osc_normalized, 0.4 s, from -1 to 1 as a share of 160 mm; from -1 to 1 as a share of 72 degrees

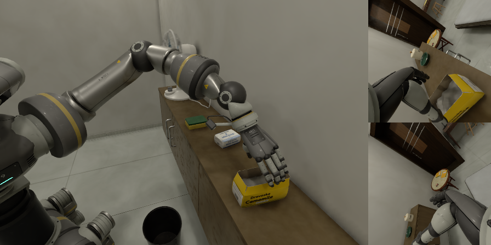R 491 -380 304, 67 74 -2, 66 -61 -43, 81, tips 13 -10 103, 18 89 104, 3 90 105, -11 90 102, -24 88 86. L 797 337 114, 28 24 -93, -66 75 0, 81, tips 13 11 103, 18 -89 104, 3 -89 105, -11 -90 102, -24 -88 86. Camera 790 -53 457, -41 76 -51, 89 46 -3

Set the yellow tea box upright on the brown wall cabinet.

[0.000, 0.001, 0.000, 0.000, 0.000, 0.000, -1.00, 0.000, 0.000, 0.000, 0.000, 0.000, 0.000, 0.000, 0.000, 0.000, 0.000, 0.000, 0.000, 0.000, 0.000, 0.000, -0.026, 0.015, -0.001, -0.001, -0.005, -0.008, -1.00, 0.000, 0.000, 0.000, 0.000, 0.000, 0.000, 0.000, 0.000, 0.000, 0.000, 0.000, 0.000, 0.000, 0.000, 0.000]
